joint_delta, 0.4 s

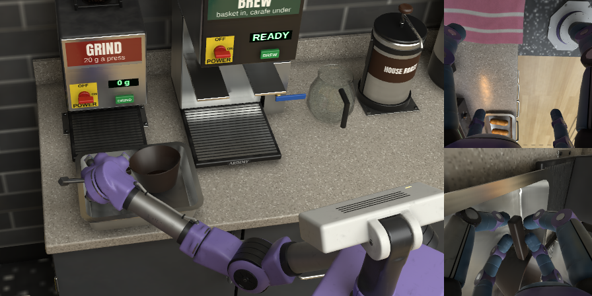R joints 44 -8 60 108 90 -107, 837 -335 63, 47 -58 -66, -25 -81 53, 36, tips 0 -31 179, 25 1 176, 5 25 175, -25 0 176. L joints -5 133 120 -75 77 -88, 444 406 253, 0 0 -100, 0 -100 0, 195, tips 0 110 179, 110 0 179, 0 -110 179, -110 0 179. Camera -92 760 1498, 35 -65 -68, -85 -52 6

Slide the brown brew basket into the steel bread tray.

R492498514499506494509t500496499i506500500m499506500r494500500
